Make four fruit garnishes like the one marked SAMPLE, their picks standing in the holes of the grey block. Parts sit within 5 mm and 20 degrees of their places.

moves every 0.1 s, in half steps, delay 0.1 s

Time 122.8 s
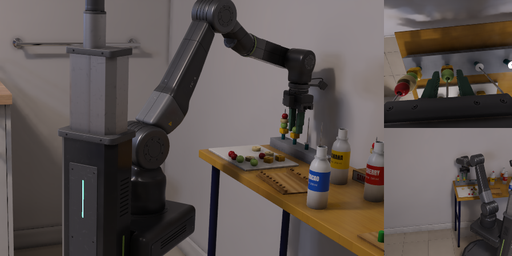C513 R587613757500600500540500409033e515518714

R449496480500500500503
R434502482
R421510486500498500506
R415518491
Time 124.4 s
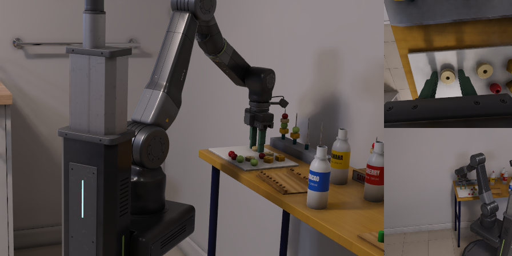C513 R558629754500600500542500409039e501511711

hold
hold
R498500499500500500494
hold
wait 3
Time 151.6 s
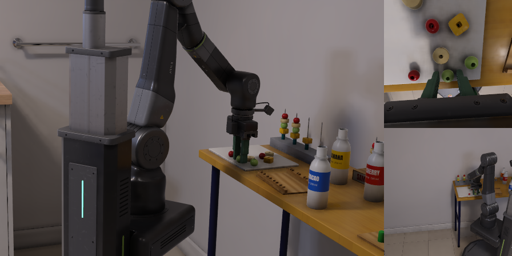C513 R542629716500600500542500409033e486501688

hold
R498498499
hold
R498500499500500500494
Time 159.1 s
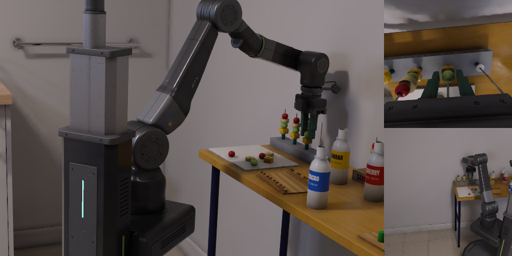C513 R597614743500600500541500409033e519518708

hold
R487496494
R473492487
R455492481
R441498477500500500504
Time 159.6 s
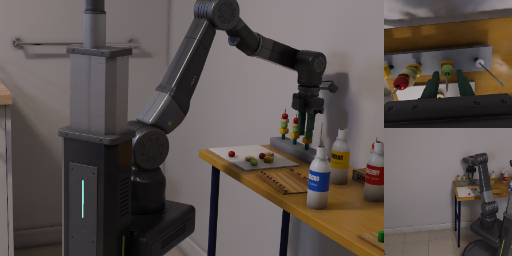C513 R592613741500600500541500409033e515515706

R421508483
R405520492500498500506
R410528500
R425532502
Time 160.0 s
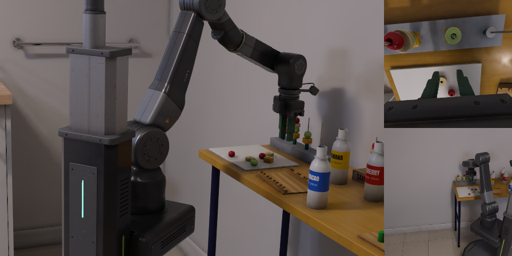C513 R573618739500600500542500409039e505509702

R450534501
R468536499
R484536499
R493534500
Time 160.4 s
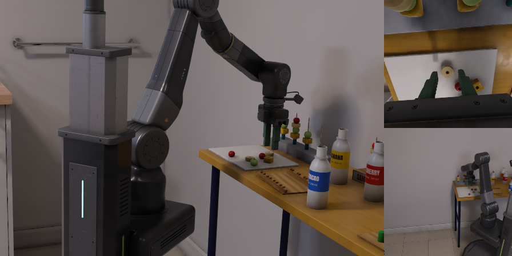C513 R567625739500600500542500409039e503509703

R498526499
R500516500
R500508500
R498504499
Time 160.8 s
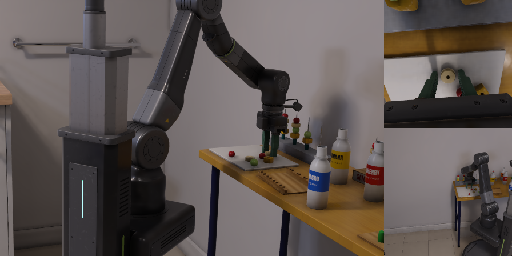C513 R567629739500600500542500409039e505511705

hold
hold
hold
R498498499500500500494
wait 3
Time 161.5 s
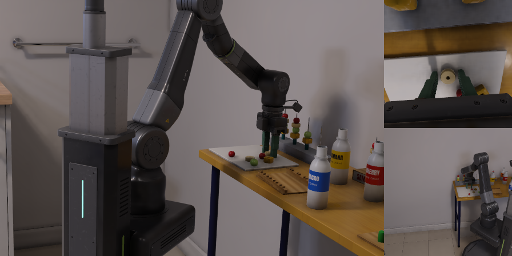C513 R567629739500600500542500409035e505511705

R498498499501500498494
hold
R498500499500500500494
hold
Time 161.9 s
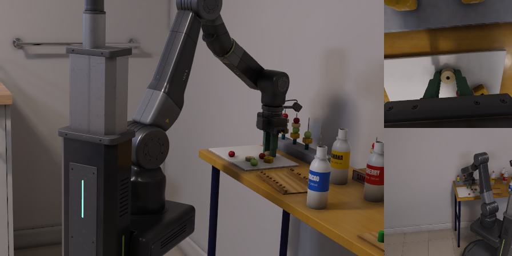C513 R567629739500600500542500409028e505510705

R498498499500500500494
hold
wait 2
R498490499
R498478499
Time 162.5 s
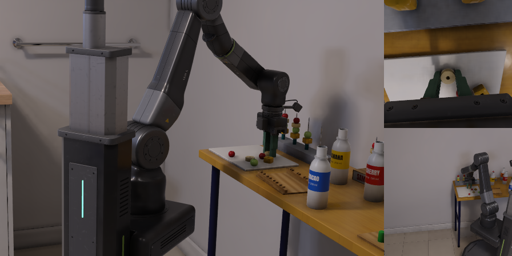C513 R567628739500600500542500409027e505510705

R498462499
R500450500
R509436501
R521424501
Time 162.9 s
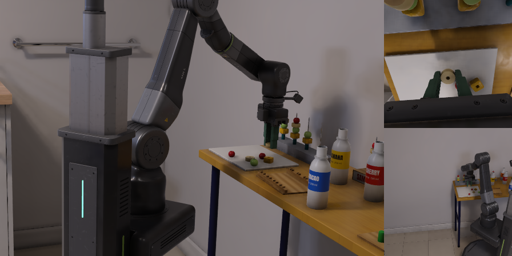C513 R568619739500600500542500409027e501508701

R536414504
R548412507
R556422509500502500500
R558436509
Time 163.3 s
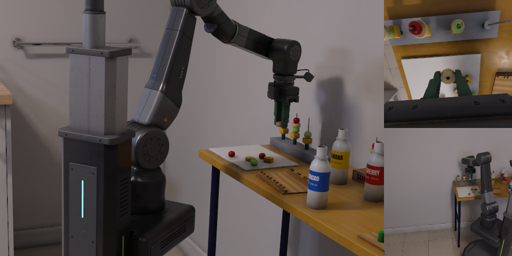C513 R578601741500600500541500409027e502508699

R558460506
R555482506
R555496506
R553500505
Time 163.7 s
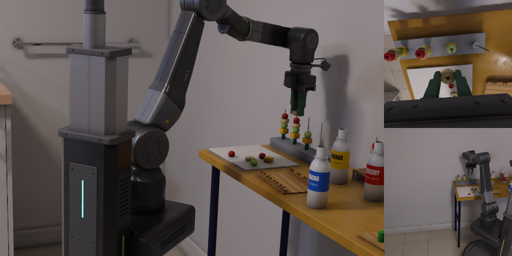C513 R590596742500600500541500409027e510512703

R538500503
R522502502
R511500502
R506500502
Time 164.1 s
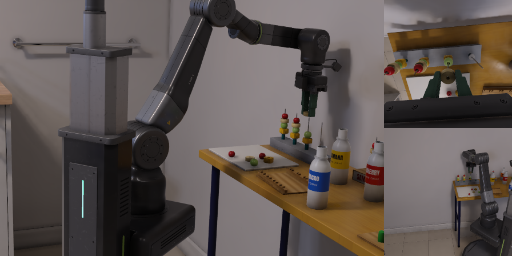C513 R597596743500600500541500409027e515515705

R503498499
hold
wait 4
R496498500
hold
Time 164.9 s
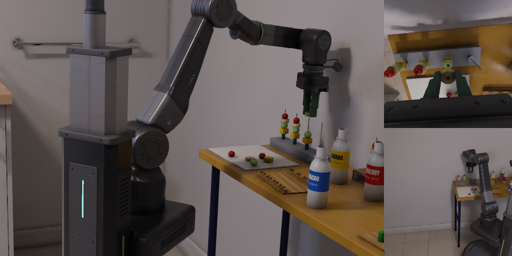C513 R597596743500600500541500409027e515515705

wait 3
R498502499
R498506499
R498510499
R497510501
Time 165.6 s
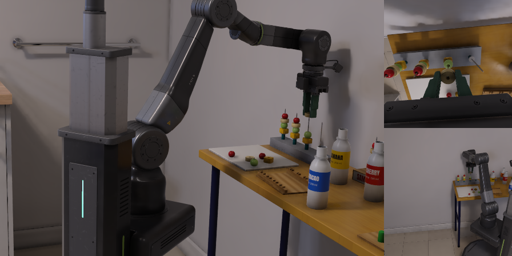C513 R597597743500600500541500409027e516515705

R496514500
R497518498
R498522499
R498524499
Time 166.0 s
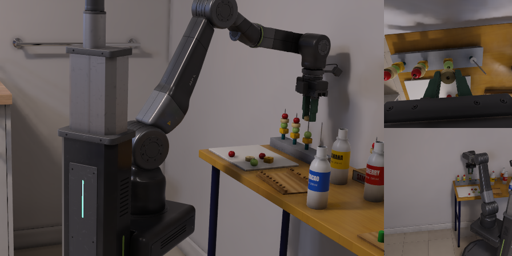C513 R597601743500600500541500409027e517516706

R497524498
R497522498
R497522498
R497516501
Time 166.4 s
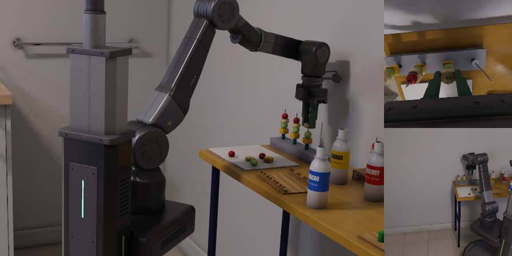C513 R597607743500600500541500409027e518517707

R497510501
hold
R498500499
hold
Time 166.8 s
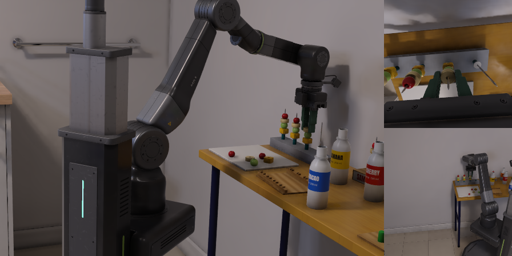C513 R597609743500600500541500409027e518517707

hold
hold
R497498498500500500514
R497498498500500500512
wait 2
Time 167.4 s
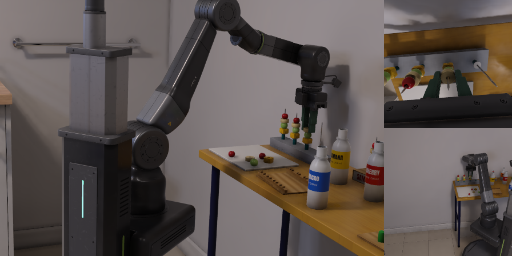C513 R597609743500600500541500409027e518517707

hold
hold
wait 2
R487496494
R473494487
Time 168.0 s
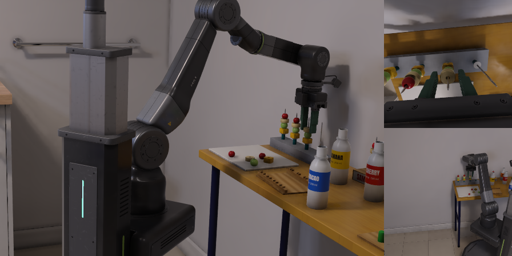C513 R597609743500600500541500409039e518517707

R455492481
R442494475500500500503
R427498473
R415502474500500500496
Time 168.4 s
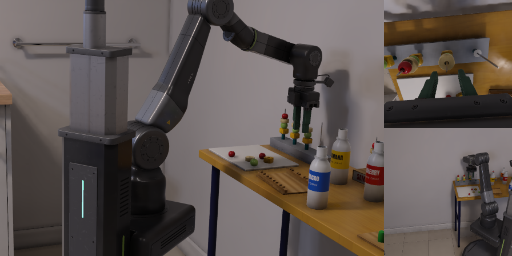C513 R585608738500600500541500409042e509511702

R400508479
R390514483
R386518485
R388518486500498500504
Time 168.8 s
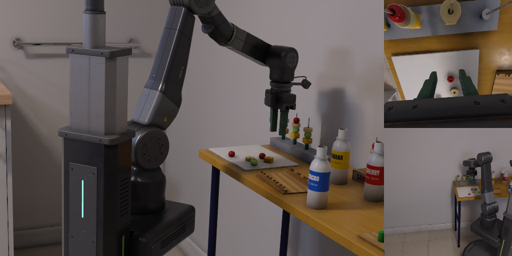C513 R566611734500600500541500409038e494504695

R395520490500498500496
R405524492499500502495
R423526491499500502500
R439526492500500500504
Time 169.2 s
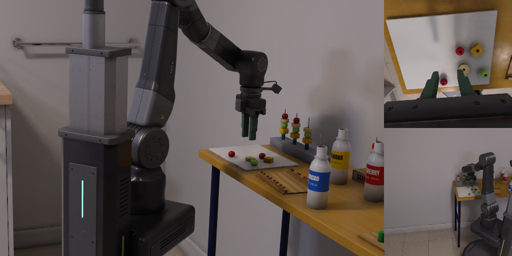C513 R543616732500600500542499409036e484501689

R457532494
R472536496
R486538500
R494536501
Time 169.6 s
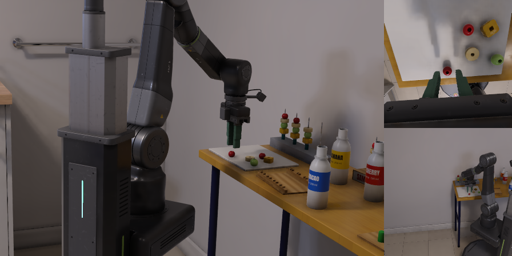C513 R536623731501600500542499409030e483501690

R498528499
R499516497
R500508500
R500504500
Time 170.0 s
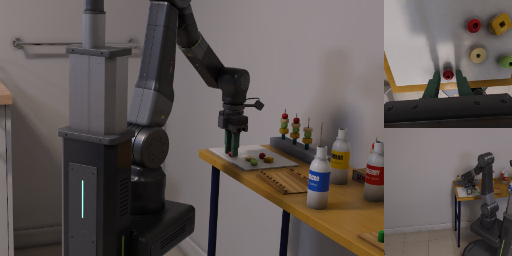C513 R536628731501600500542500409030e485502693

hold
R498500499
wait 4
R500500500
R503500499
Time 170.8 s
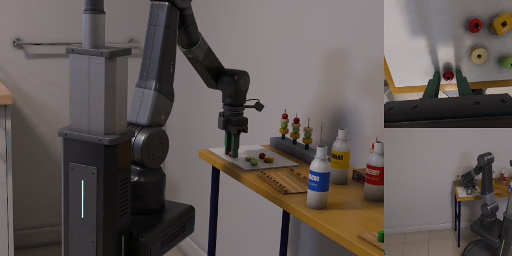C513 R536629732501600500542500409030e486502693

hold
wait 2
R498498499500498500494
hold
hold
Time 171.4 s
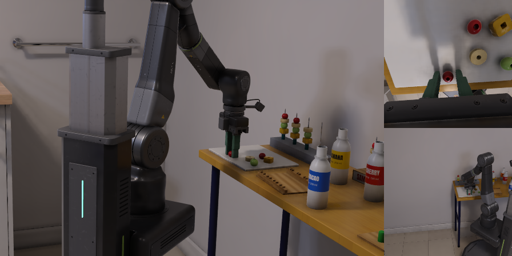C513 R537629732500600500542500409030e486502694

R500500500
R500500500500500500494
hold
R498500499500500500494
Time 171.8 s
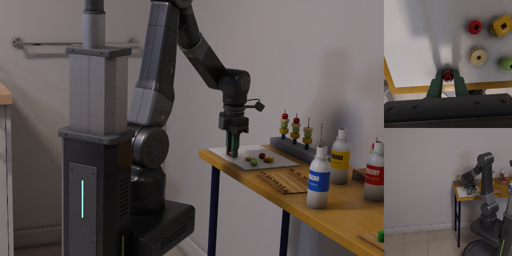C513 R537629732500600500542500409021e486502694

hold
R498500499500500500494
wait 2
R498488499
R498476499
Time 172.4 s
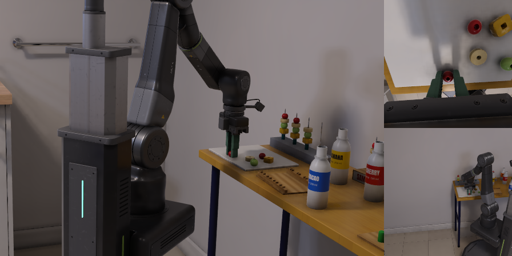C513 R537628731500600500542500409020e485502693

R500464500
R502458501
R508454503
R517452503500502500500
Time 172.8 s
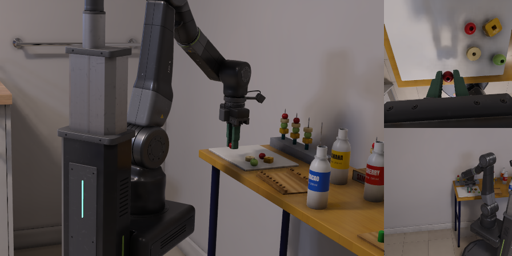C513 R537619732500600500542500409020e482501688

R535452505
R551450509
R569450511
R580450513
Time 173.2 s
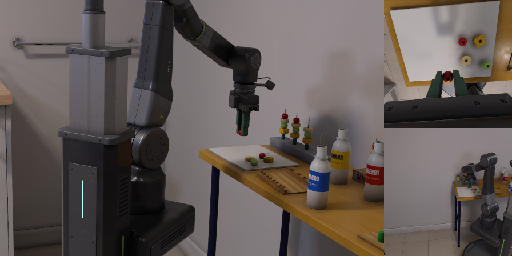C513 R550607734500600500542500409020e484501688

R587452515
R591454517
R593460518500502500500
R593466518
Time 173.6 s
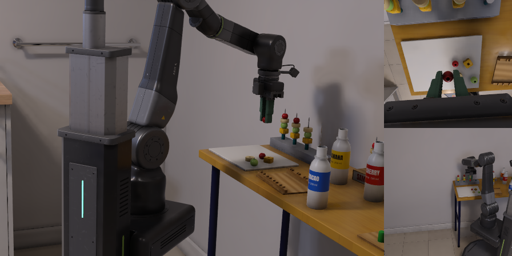C513 R567599737500600500541500409020e494504694

R588474518
R580480515
R571488514
R564496512
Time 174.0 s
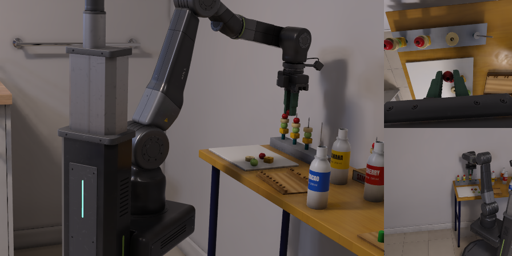C513 R585595741500600500541500409020e506509701

R556500509
R548502509
R533500507
R519500503
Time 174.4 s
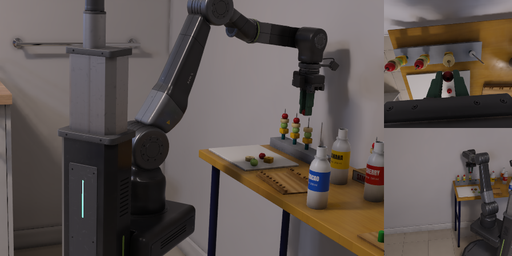C513 R595596743500600500541500409020e514514705

R507498500
R504498500
hold
R500500500
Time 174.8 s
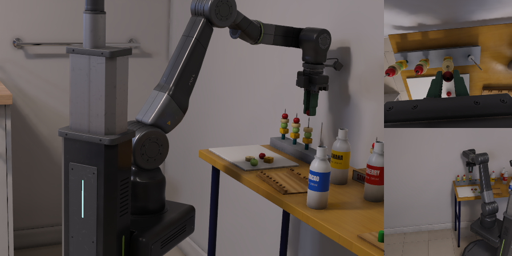C513 R597596743500600500541500409020e515515705

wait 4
R497498498
R495498497
hold
R496496500
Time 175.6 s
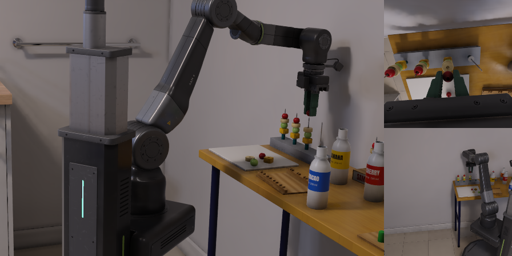C513 R597596743500600500541500409020e515515705

hold
hold
R497500498
R498502499
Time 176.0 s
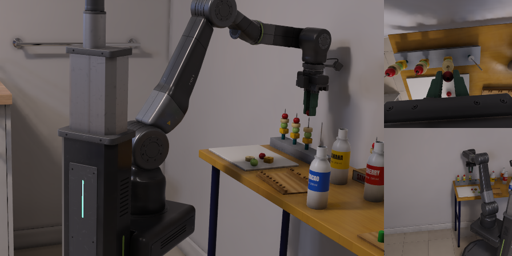C513 R597596743500600500541500409020e515515705

R498506499
R498510499
R497512498
R497514498
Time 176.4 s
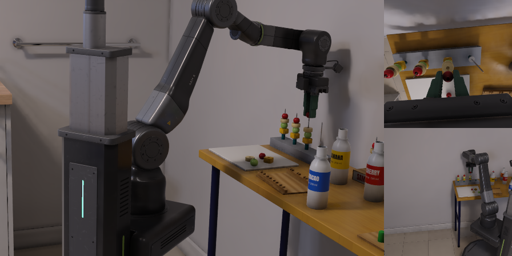C513 R597598743500600500541500409020e516515705

R497518501
R497520501
R498522499
R497522498
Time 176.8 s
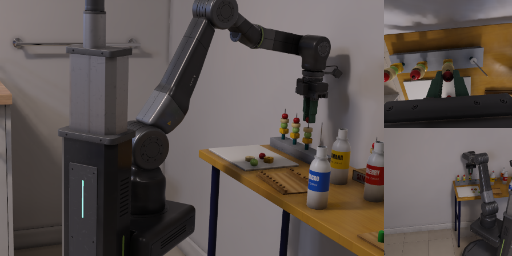C513 R597603743500600500541500409020e517516706

R497516498
R497508501
hold
hold
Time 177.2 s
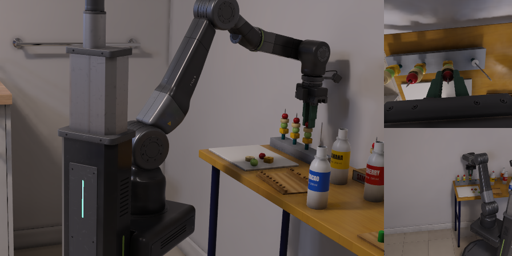C513 R597605743500600500541500409020e517517706

R497498498
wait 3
R498498499500500500514
R498498499500500500510
hold
hold
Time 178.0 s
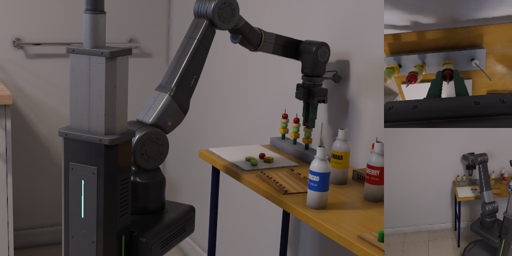C513 R597605743500600500541500409020e517517706

hold
hold
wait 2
R484496492
R471494486
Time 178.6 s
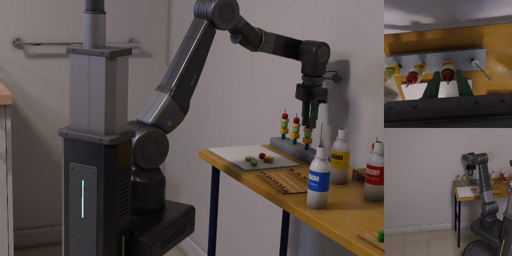C513 R596605742500600500541500409030e517516706

R457492482501502498500
R453496480500506500500
R455498478500516500500
R461500480500526500500
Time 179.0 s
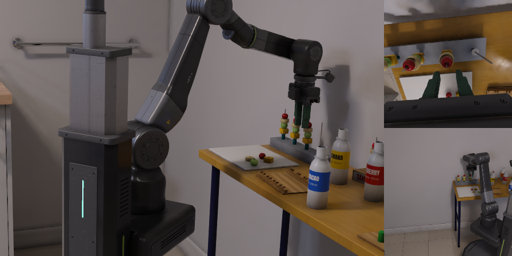C513 R588605739500600500538500407030e510511702

R463504479500532500500
R468506480500534500505
R471508479500534500500
R471510479500534500500
